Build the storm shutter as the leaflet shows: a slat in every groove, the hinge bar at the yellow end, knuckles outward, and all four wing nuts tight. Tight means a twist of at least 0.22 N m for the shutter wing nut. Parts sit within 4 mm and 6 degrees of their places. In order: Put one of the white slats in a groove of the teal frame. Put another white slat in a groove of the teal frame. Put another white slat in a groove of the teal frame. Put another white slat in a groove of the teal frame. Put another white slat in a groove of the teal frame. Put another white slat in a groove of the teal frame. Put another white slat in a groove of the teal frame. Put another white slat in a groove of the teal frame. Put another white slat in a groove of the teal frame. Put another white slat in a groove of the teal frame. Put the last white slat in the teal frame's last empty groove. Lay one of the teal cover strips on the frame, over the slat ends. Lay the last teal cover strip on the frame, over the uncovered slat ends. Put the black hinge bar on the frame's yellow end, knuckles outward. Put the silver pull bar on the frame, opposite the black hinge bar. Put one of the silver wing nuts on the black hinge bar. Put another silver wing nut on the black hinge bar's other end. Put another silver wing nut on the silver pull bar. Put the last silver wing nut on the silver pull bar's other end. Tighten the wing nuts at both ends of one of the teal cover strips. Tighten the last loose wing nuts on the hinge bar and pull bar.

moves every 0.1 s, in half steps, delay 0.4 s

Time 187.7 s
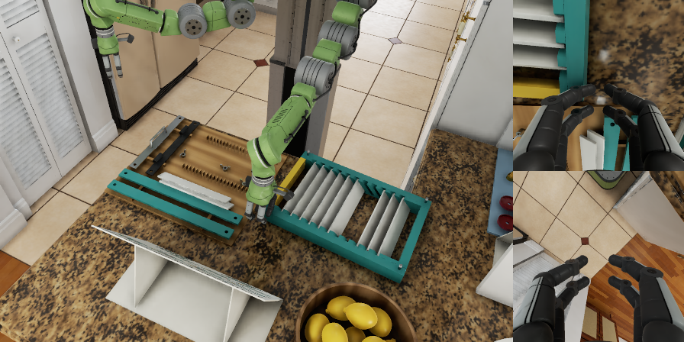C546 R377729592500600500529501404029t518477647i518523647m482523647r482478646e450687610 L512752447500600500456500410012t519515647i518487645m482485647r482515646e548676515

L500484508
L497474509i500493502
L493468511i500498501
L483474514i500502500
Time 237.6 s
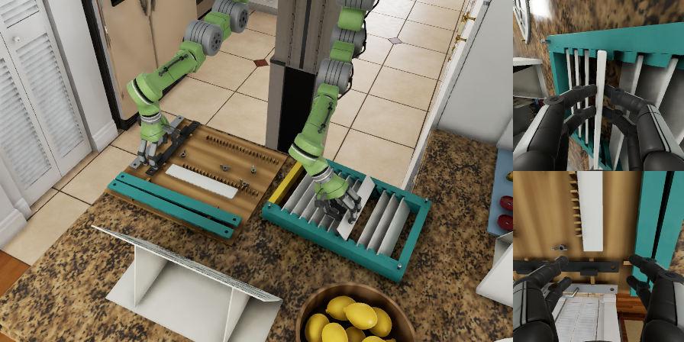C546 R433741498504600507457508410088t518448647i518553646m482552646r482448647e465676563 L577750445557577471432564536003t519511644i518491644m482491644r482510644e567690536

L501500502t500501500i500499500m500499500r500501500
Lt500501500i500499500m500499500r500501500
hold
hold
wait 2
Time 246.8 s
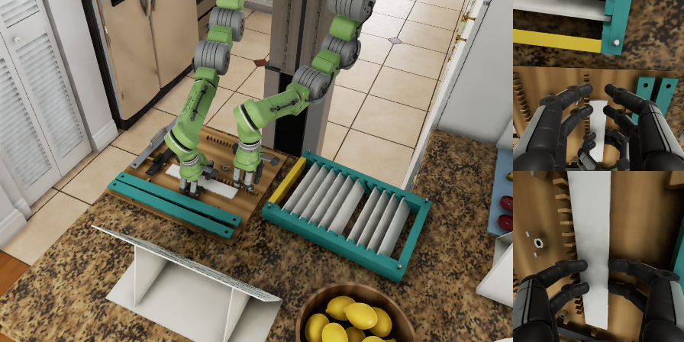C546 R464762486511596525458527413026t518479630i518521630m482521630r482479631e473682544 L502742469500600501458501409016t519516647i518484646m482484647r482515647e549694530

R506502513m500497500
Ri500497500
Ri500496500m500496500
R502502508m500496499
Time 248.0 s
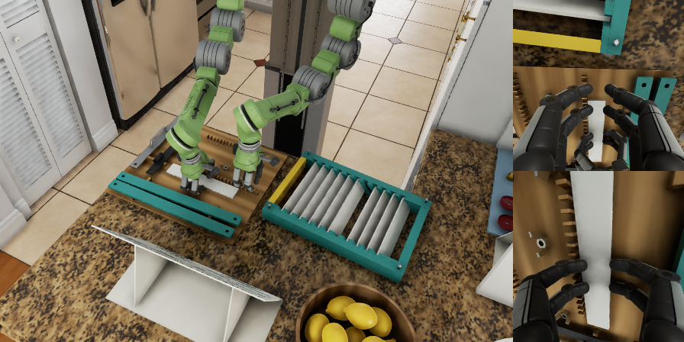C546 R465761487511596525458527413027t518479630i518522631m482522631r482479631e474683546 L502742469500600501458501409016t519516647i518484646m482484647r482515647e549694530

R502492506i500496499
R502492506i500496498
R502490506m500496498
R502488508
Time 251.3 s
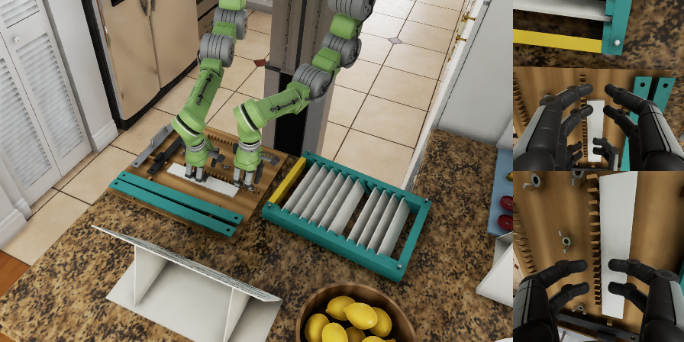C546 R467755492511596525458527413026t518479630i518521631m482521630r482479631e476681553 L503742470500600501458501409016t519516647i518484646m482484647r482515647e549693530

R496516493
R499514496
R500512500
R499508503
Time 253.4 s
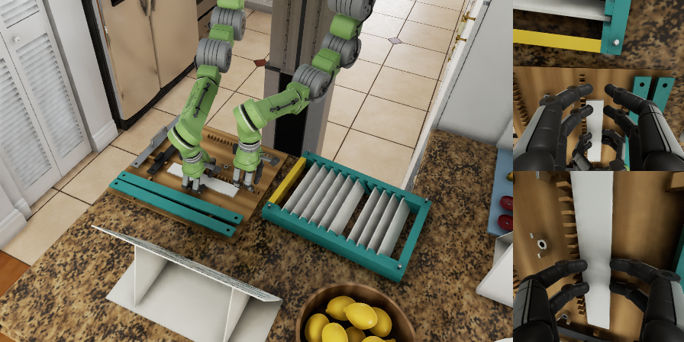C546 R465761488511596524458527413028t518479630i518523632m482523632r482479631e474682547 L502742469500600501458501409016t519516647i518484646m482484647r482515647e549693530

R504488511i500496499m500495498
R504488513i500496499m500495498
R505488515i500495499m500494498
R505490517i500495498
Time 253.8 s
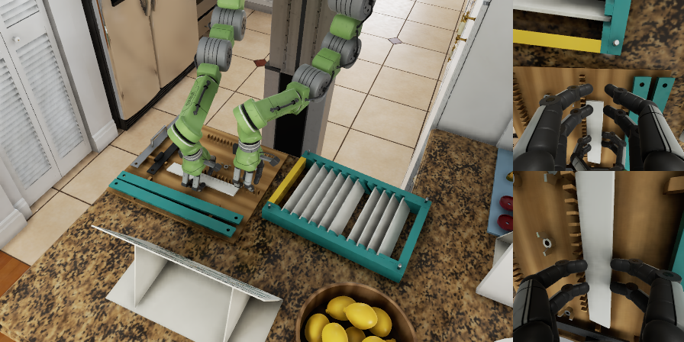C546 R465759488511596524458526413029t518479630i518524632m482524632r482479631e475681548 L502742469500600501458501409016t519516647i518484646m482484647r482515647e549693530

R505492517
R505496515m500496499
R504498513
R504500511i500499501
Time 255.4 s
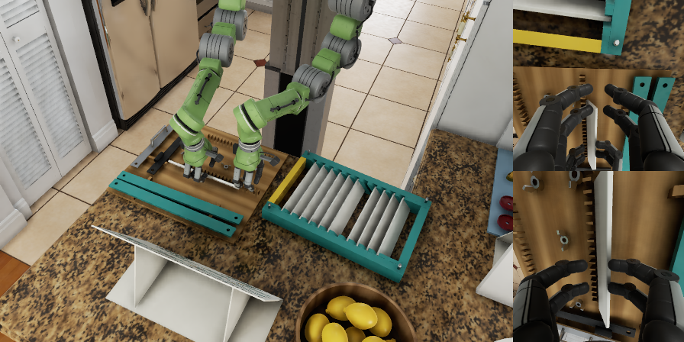C546 R467753492511597524458526413026t518479630i518521630m482521630r482479631e476681552 L503742469500600501458501409016t519516647i518484646m482484647r482515647e549694530

R506504513e501506504
R506506513e501504502
R506508511e501504502
R506510511m500501501e500506500
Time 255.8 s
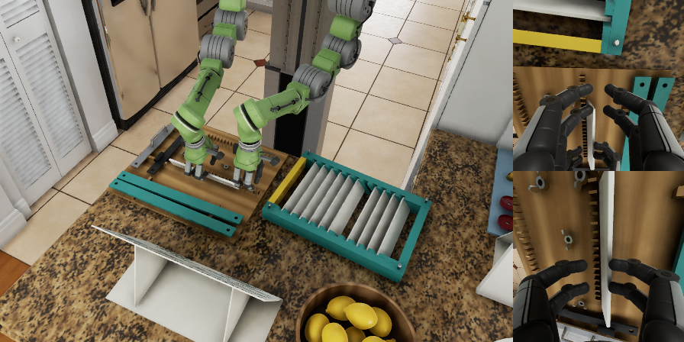C546 R467752493511597524458526413027t518479630i518521631m482521631r482479631e476683554 L503742469500600501458501409016t519516647i518484646m482484647r482515647e549693530

R504512511e500506500
R503512510e500506500
R503514510m500503503e500506500
Ri500504503m500504503e500506500
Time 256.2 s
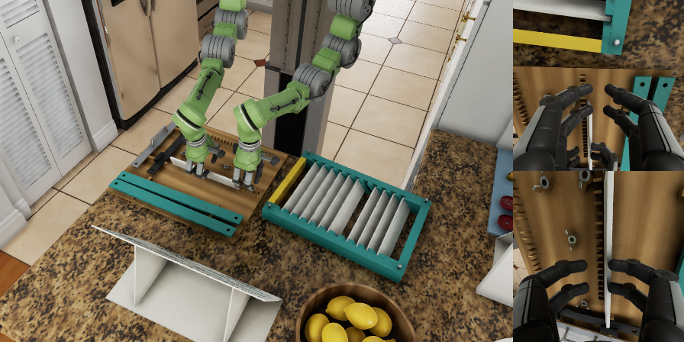C546 R468751494511597523458526413025t518479630i518520630m482520630r482479631e477684555 L502742470500600501458501409016t519516647i518484646m482484647r482515647e549693530

R503514510i500505504
Rm500505504
Ri500506505m500506505
Ri500507505
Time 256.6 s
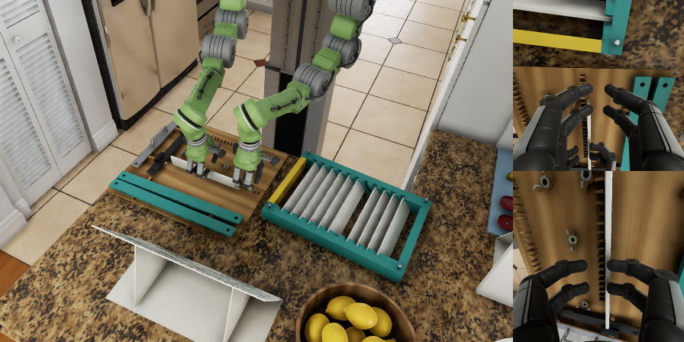C546 R468752495511597523458525413024t518479630i518519629m482519629r482479631e477684556 L503742470500600501458501409016t519516647i518484646m482484647r482515647e549693530

Rm500507505
R505512509i500507505m500507505
R506508511i500508505m500507505
R506506511i500507505m500507505
R506506511
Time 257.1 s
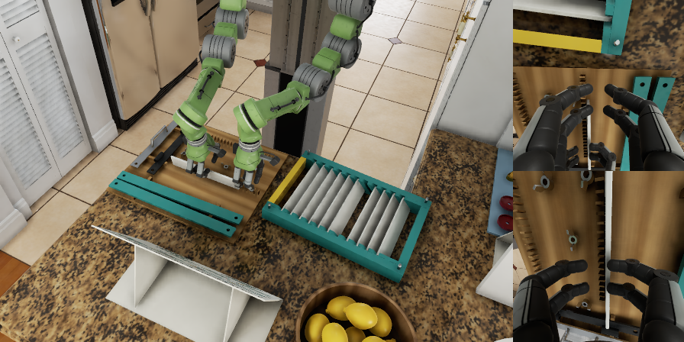C546 R468752495511597523458525413024t518479630i518519629m482519629r482479631e477684556 L503742470500600501458501409016t519516647i518484646m482484647r482515647e549693530

R506506511i500506504
R504506511
R503506510i500504503
R502506508m500503502 L501500502
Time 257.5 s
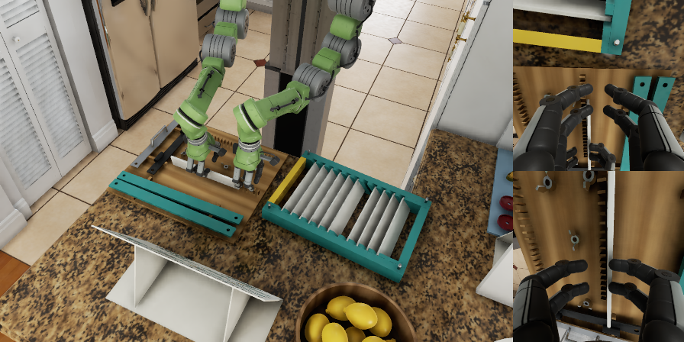C546 R469751496511597523458525413027t518479630i518522631m482522631r482479631e477684557 L502742470500600501458501409016t519516647i518484646m482484647r482515647e549693530

Ri500503502
Rm500502501
Ri500502502
Ri500502501
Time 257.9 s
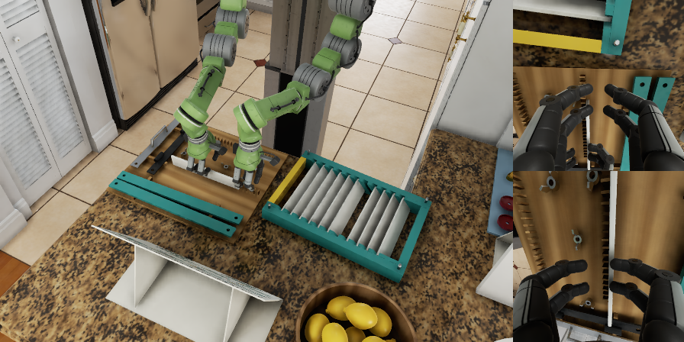C546 R469750497511597523458526413029t518479630i518523632m482523632r482479631e478684558 L503742470500600501458501409016t519516647i518484646m482484647r482515647e549693530

Ri500501501m500501501
R502506506
R502506508i500501501m500501501
R504504507m500501501
R504504507m500501501
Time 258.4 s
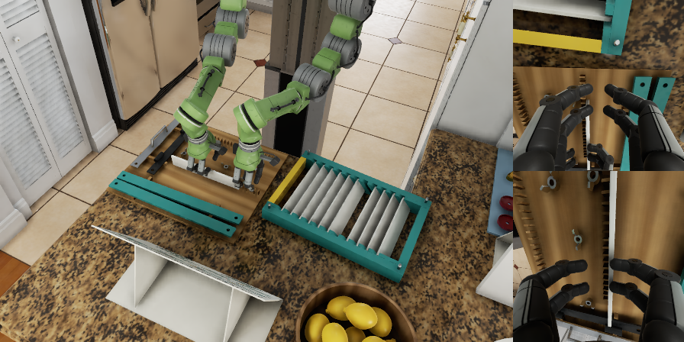C546 R469750497511597524458526413028t518479630i518523632m482523632r482479631e477684558 L503742470500600501458501409016t519516647i518484646m482484647r482515647e549693530

R504502507i500501501m500501501
R504498505m500501500
R502494506
R501490504
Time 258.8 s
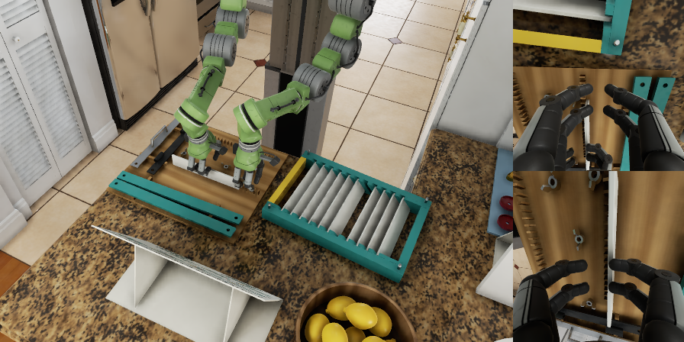C546 R469751497511597524458526413027t518479630i518522631m482522631r482479631e478684558 L503742470500600501458501409016t519516647i518484646m482484647r482515647e549693530

R501480502i500499499m500499499
R498470501
R492460507500502500500
R480456515498504501500
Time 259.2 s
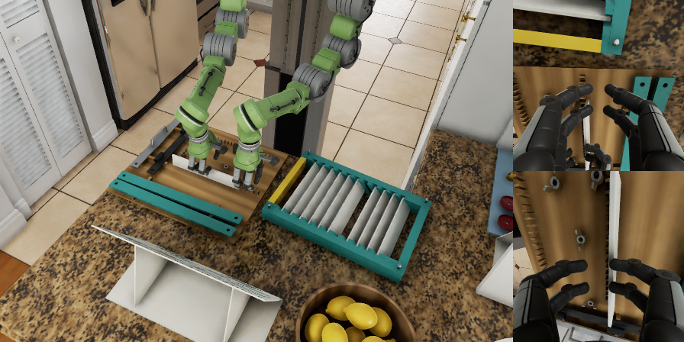C546 R470750498511596524458527413027t518479630i518522632m482522631r482479631e478684559 L502743469500600501458501409016t519516647i518484646m482484647r482515647e549693530

R459468530495508504500
R435482541493514504500e481512540 Le499498496
R412490555494518506500e475518548
R399490565492522509500e475516554
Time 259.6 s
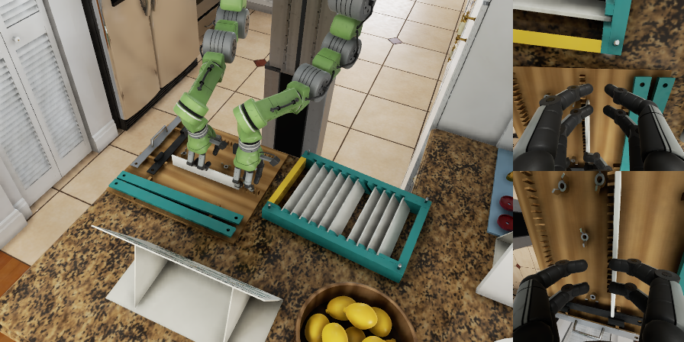C546 R468743498511597524457526413027t518479630i518522631m482522631r482479631e477679560 L503742469500600501458501409016t519516647i518484646m482484647r482515647e549693530

R398488570490522509500e479516555 Le497498497
R400486569490522509500e481516552 Le497496497
R403488566490522509500
R404490562490522509500
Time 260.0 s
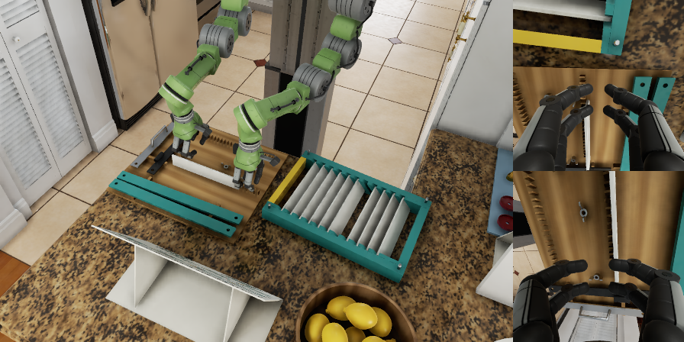C546 R456740506510598518449521416027t518479630i518522631m482522631r482479631e474681568 L503742470500600501458501409016t519516647i518484646m482484647r482515647e549693530

R409494556492520509500
R416496547492518509500
R432498538494514506500
R447498531495510506500
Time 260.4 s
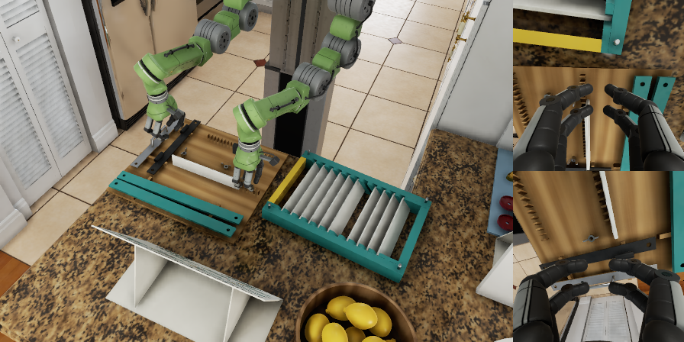C546 R434737520506599508435511425027t518479630i518522631m482522631r482479631e470685580 L502742470500600501458501409016t519516647i518484646m482484647r482515647e549692530

R463498522497508505500
R479498513497506503500 Lt500502500i500498500m500498500r500503500
R492498507 L496498508
R499500503501500502500 L486498515m500498500r500502500
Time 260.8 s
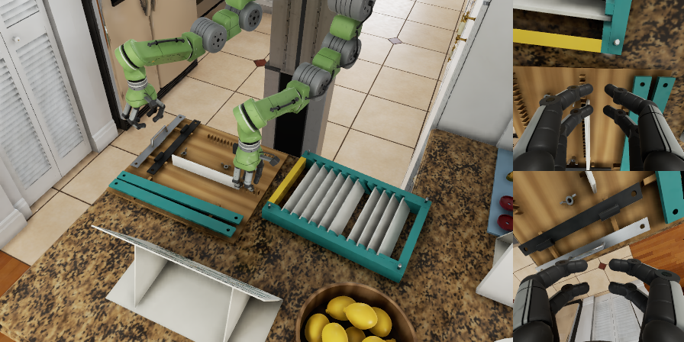C546 R414736531502600501424503435027t518479630i518522631m482522631r482479631e465687586 L502742470500600501458501409016t519516647i518484646m482484647r482515647e549692530

L471498528
L458498540
L447498546
L443496545
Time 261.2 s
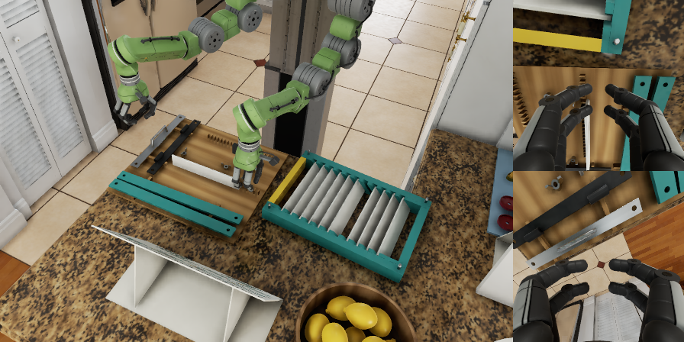C546 R409736533501600499422500438027t518479630i518522631m482522631r482479631e464687586 L502742470500600501458501409019t519517647i518483646m482483647r482517647e549692530

L445496545
L449498543
L460502538
L470506530
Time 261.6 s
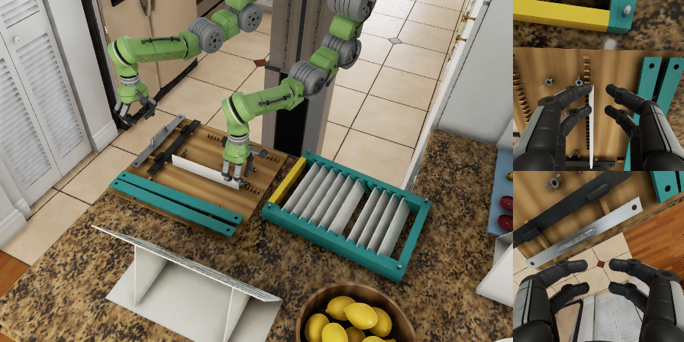C546 R409736533500600500422500437027t518479630i518522631m482522631r482479631e464687586 L493742477500600500458500409020t519518647i518482646m482482647r482518647e545693533

L485512517
L495512506
L503508501
hold
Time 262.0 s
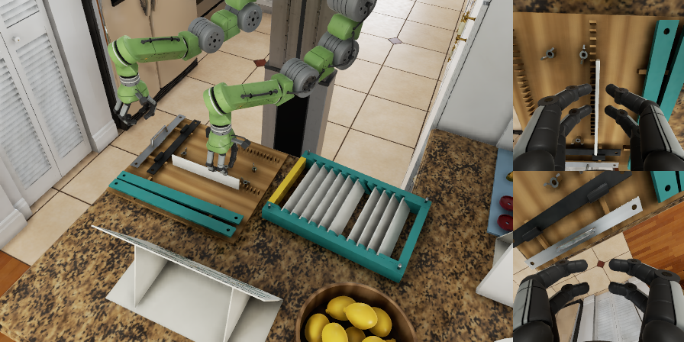C546 R409736533500600500422500437027t518479630i518522631m482522631r482479631e464687586 L481742487501600500458501409020t519518647i518482646m482482647r482518647e539693536

hold
hold
L503500501
hold
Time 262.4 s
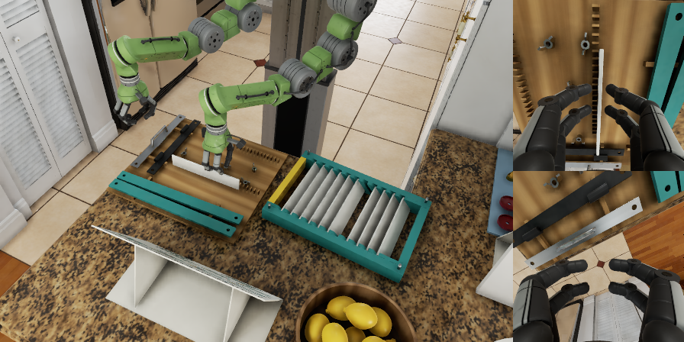C546 R409736533500600500422500437027t518479630i518522631m482522631r482479631e464687586 L479745488500600501458501409020t519518647i518482646m482482647r482518647e539693536

R504498499
hold
hold
hold
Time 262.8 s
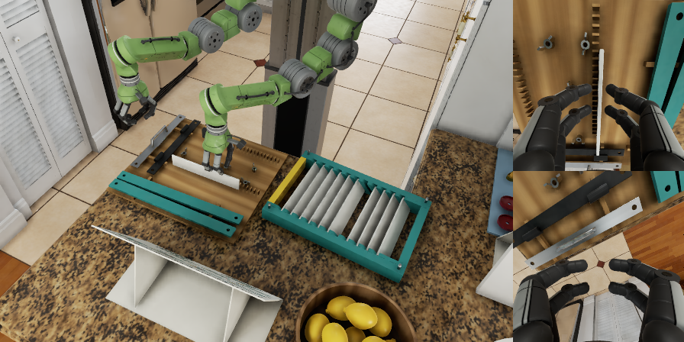C546 R409736533500600500422500437027t518479630i518522631m482522631r482479631e464687586 L479745488500600501458501409020t519518647i518482646m482482647r482518647e539694536

L504506499e499492498
L503514495498500501500
L501516497
L500518500
L500518500
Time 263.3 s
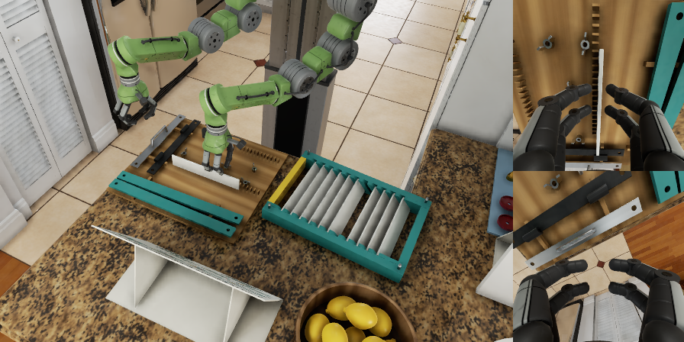C546 R409736533500600500422500437027t518479630i518522631m482522631r482479631e464687586 L479745488500600501458501409020t519518647i518482646m482482647r482518647e539694536

L502518499
L502514499
L502512499
hold
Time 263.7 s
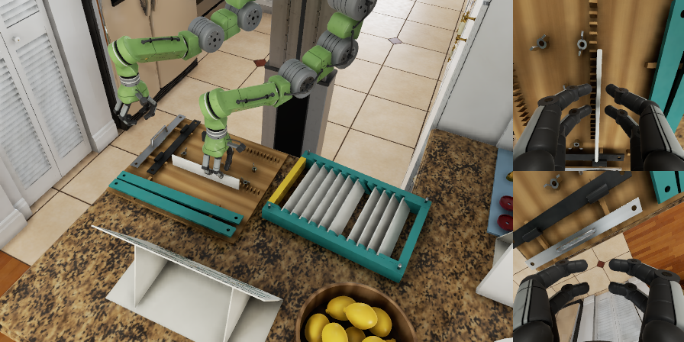C546 R409736533500600500422500437027t518479630i518522631m482522631r482479631e464687586 L479748488500600500458500409020t519518647i518482646m482482647r482518647e539694536

hold
hold
Lt500497500i500503500m500503500r500497500
Lt500495500i500505500m500505500r500495500
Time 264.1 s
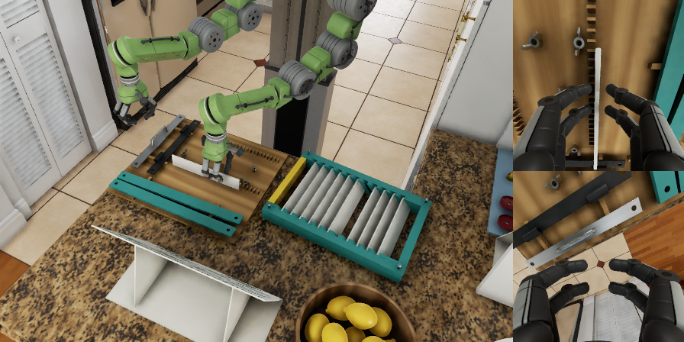C546 R409736533500600500422500437027t518479630i518522631m482522631r482479631e464687586 L478752487500600500458500409020t519518647i518482646m482482647r482518647e539695536

Lt500495500m500505500r500495500
Lt500495500i500505500m500505500r500495500
Lt500495500i500505500m500505500r500495500
Lt500495500i500505500m500505500r500495500
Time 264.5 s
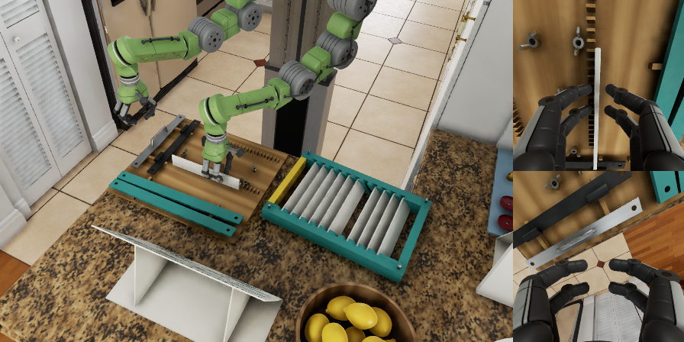C546 R409736533500600500422500437027t518479630i518522631m482522631r482479631e464687586 L478752487500600500458500409017t519516647i518483647m482483647r482517647e539695536

Lt500499500i500505500m500505500r500495500
Lt500498499i500502499m500503499r500498499
L504500501t500493497i500509496m500510496r500491496
Lt500487494i500516492m500516492r500483492
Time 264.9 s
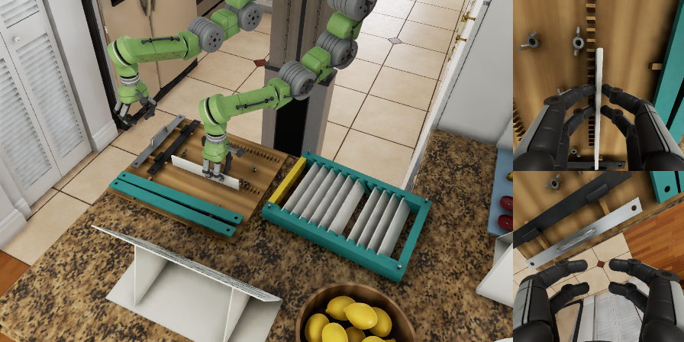C546 R409736533500600500422500437027t518479630i518522631m482522631r482479631e464687586 L478752487500600500458500409005t519510647i518489647m482489647r482511647e539695536

L503498501t500485493i500520490m500520490r500480490
L503488501m500520490
L502476499
L502464499
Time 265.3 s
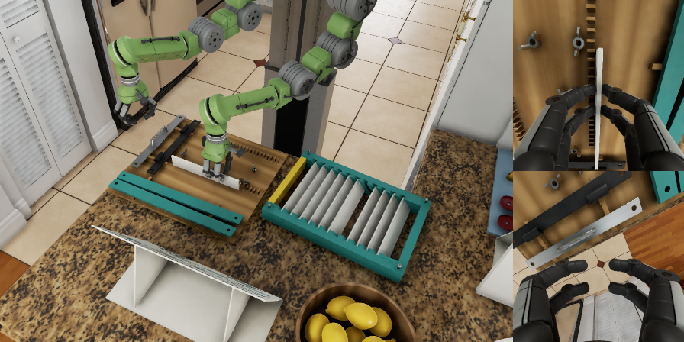C546 R409736533500600500422500437027t518479630i518522631m482522631r482479631e464687586 L479753487500600500458500409003t519509647i518490647m482490647r482509647e539695536

L504456499
L502454499
L500458500
L501470502
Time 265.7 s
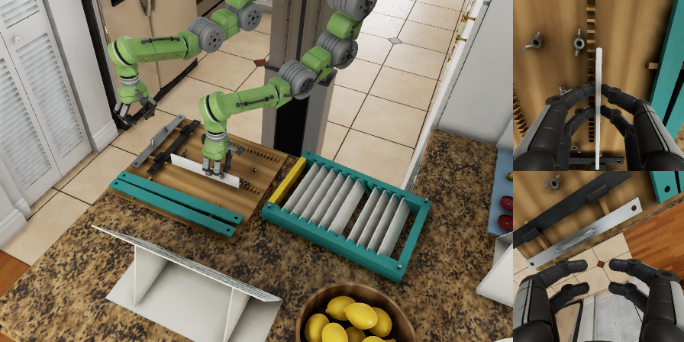C546 R409736533500600500422500437027t518479630i518522631m482522631r482479631e464687586 L478749487500600500458500409002t519508646i518490646m482491647r482508646e539695536

L503480501
L504488501
L504494499
hold
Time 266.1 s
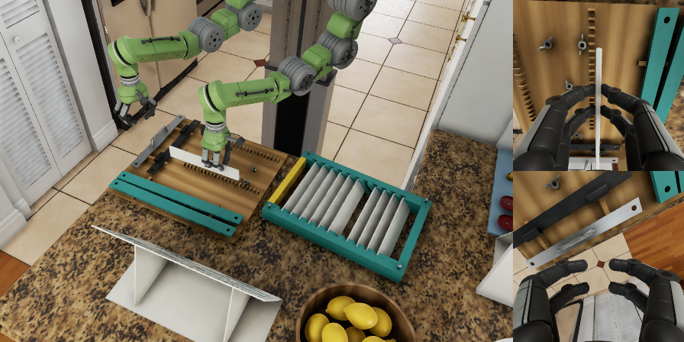C546 R409736533500600500422500437027t518479630i518522631m482522631r482479631e464687586 L478740487500600500458499409002t519508646i518490646m482491647r482508646e538691535

hold
hold
hold
hold
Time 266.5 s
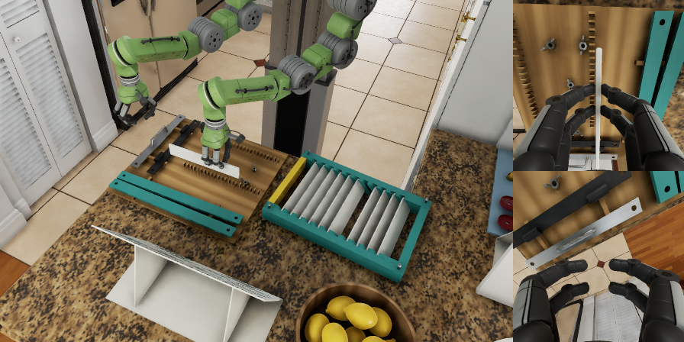C546 R409736533500600500422500437027t518479630i518522631m482522631r482479631e464687586 L478739487500600500458500409002t519508646i518490646m482491647r482508646e538689535

L504498501
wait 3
L504486501500502500500
L511474501499504498500
L524472497500510494500
L539480490499520490500
L559490479498532486500
L576498470498542480500
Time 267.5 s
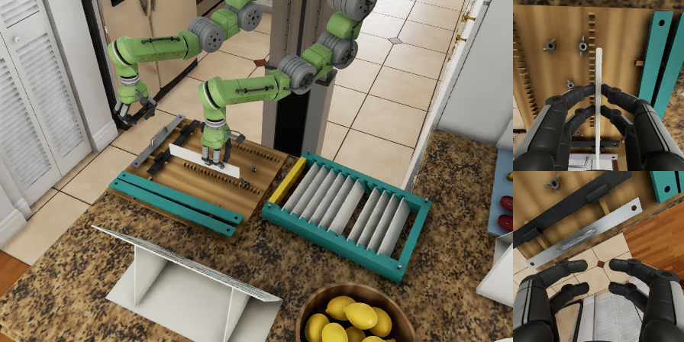C546 R409736533500600500422500437027t518479630i518522631m482522631r482479631e464687586 L479738486500600500457500410002t519508646i518490646m482491647r482508646e538689535

L593502462498550473500
L603504461499556471500
L613506460502560468500
L618506461506562465500
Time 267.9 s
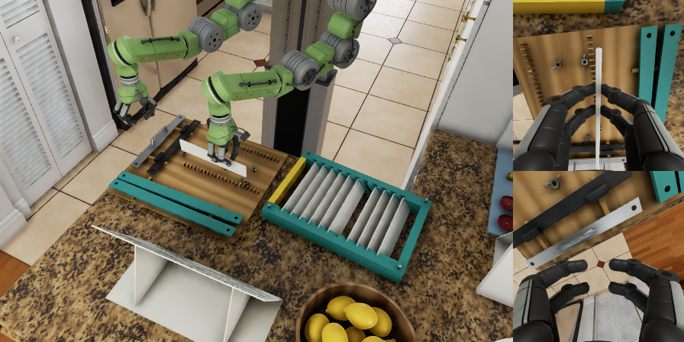C546 R409736533500600500422500437027t518479630i518522631m482522631r482479631e464687586 L489734483509600497441503419002t519508646i518490646m482491647r482508646e541684535

L614504462507560462500
L610500463509558462500e525496505
R503498501 L609500461513558462500e524506503
Re499498498 L611500459517556461500e523516501
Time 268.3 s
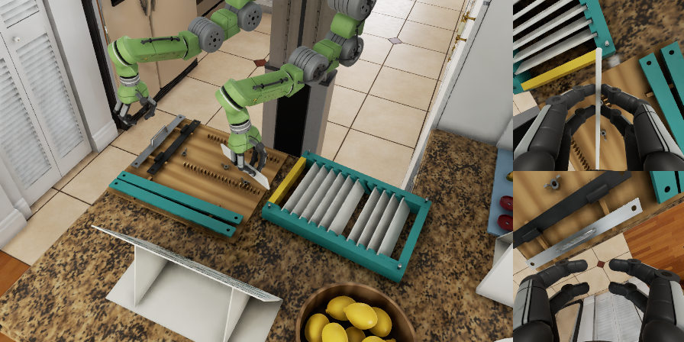C546 R409736533500600500422500437027t518479630i518522631m482522631r482479631e464687586 L511735474527596491415519450002t519508646i518490646m482491647r482508646e549681536

Re499498498 L606500458519550460500e520520498
Re499496498 L597500461517546461500e518520498
L584500467516540465500
L573502471516534470500
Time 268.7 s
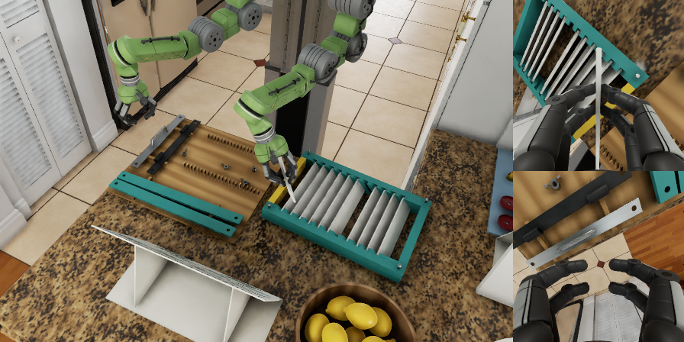C546 R409736533500600500422500437027t518479630i518522631m482522631r482479631e464686586 L535735465546587482411545492002t519508646i518490646m482491647r482508646e555682537

L558512478512526477500
L545522484506518486500
L530530488502510493500
L520536490501504496500
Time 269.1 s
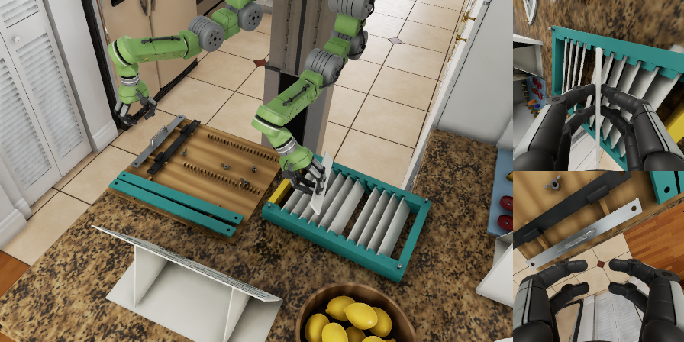C546 R409736533500600500422500437027t518479630i518522631m482522631r482479631e464686586 L554735458559577477426564523002t519508646i518490646m482491647r482508646e558684537

L513532494
L508522498
L504510501
hold
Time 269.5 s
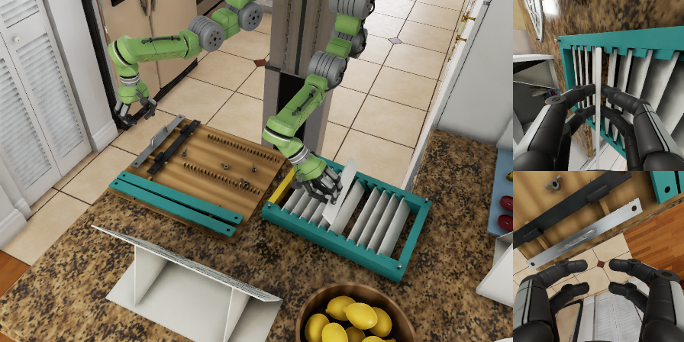C546 R410736533500600500422500437027t518479630i518522631m482522631r482479631e464686586 L564739453565571473438570537002t519508646i518490646m482491647r482509646e561687538

hold
hold
hold
hold
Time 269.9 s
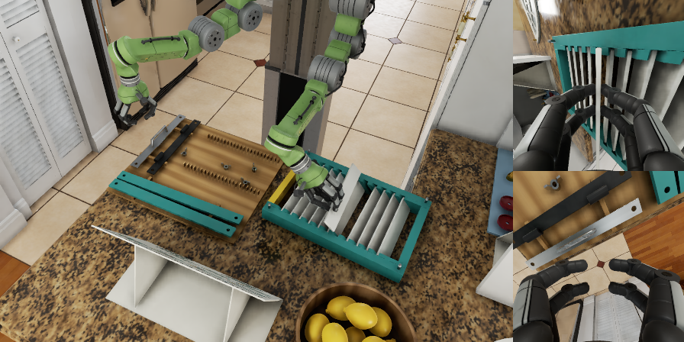C546 R409736533500600500422500437027t518479630i518522631m482522631r482479631e464686586 L565744452565571473439570537002t519508646i518490646m482491647r482509646e561689537

hold
L499498503
hold
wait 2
L504500505
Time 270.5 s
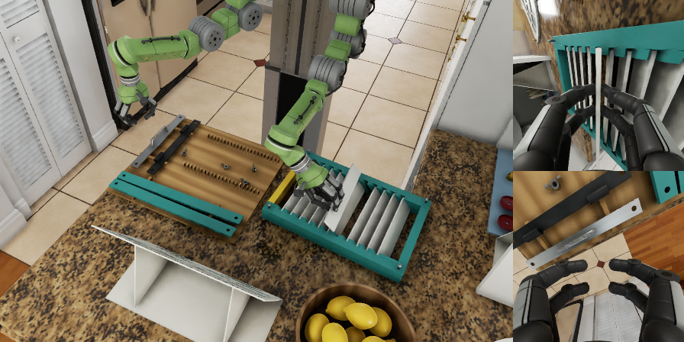C546 R409736533500600500422500437027t518479630i518522631m482522631r482479631e464686586 L565744452565571472439570537002t519508646i518490646m482491647r482509646e561689537

L504500507t500488494i500520490m500520489r500481490
L506500505
L505502503
L510508499
L513514496
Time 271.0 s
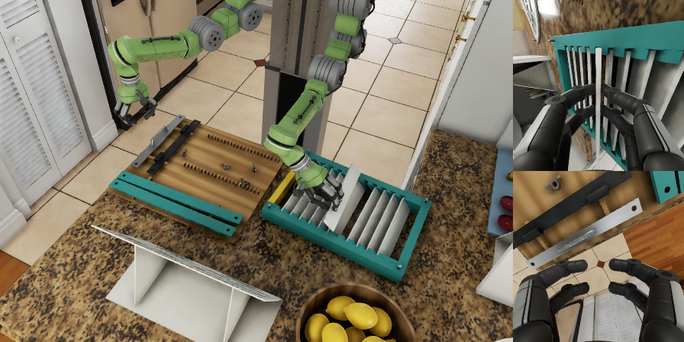C546 R409736533500600500422500437027t518479630i518522631m482522631r482479631e464686586 L565744452565571472439570537002t519508646i518490646m482491647r482509646e561689537

L512514492500502500500
L509510489498502501500
L506510492496502501500
L508508498494506502500
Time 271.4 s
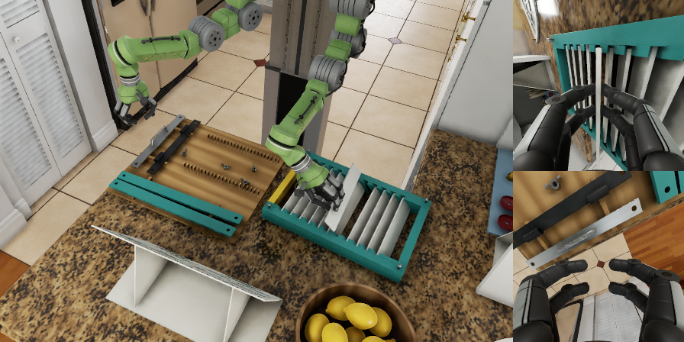C546 R409736533500600500422500437027t518479630i518522631m482522631r482479631e464686586 L566745453565571472439570537002t519508646i518491646m482491646r482509646e561690538

L509504503495508504500
L508502504495506504500t500491496i500515493m500515493r500485493
L505500503496504501500t500497499i500505498m500505498r500495498
L503498501498502501500t500501500i500499500m500499500r500501500
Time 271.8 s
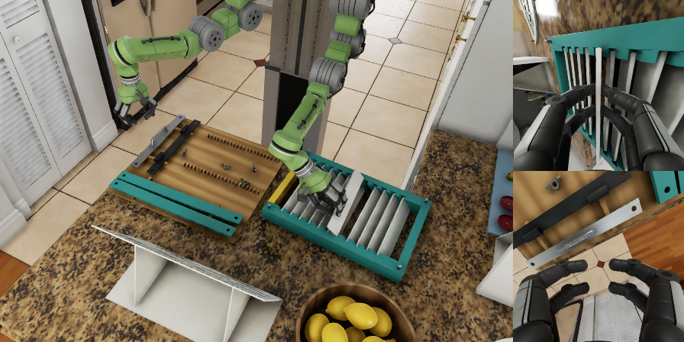C546 R409736533500600500422500437027t518479630i518522631m482522631r482479631e464686586 L568748450565570471440571537002t519508646i518491646m482491646r482509646e562691537

Li500499500m500499500r500501500
Lt500501500i500499500m500499500r500501500
Lt500502500i500498500m500498500r500502500
Lt500503499i500498499m500498499r500502499
